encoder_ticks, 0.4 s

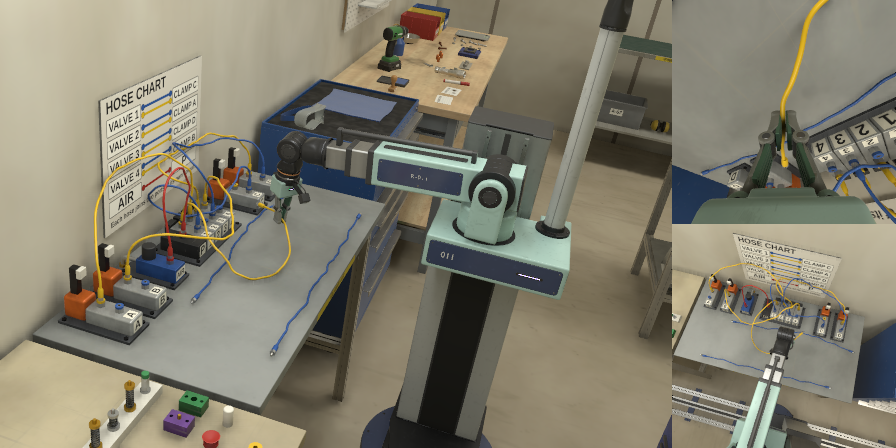R joints 91 87 40 40 -3 -81 33, 25 -562 87, -6 -10 -99, 83 -56 1, 5. Torso joints 706. Base. Camera 1712 34 1020, -86 -22 -46, -30 94 12
3085,3032,40,40,2010,1128,2424,5,706,0,0,2048

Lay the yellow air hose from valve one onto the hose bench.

3159,3023,40,40,2020,1094,2642,0,706,0,0,2048
